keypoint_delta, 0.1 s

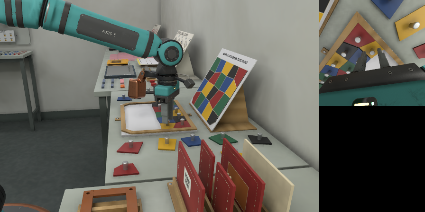R 24 342 905, 0 100 0, -40 0 -92, 32. Camera 383, 0 31 95, 100 1 0

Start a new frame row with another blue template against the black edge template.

R478480540499501500500500500
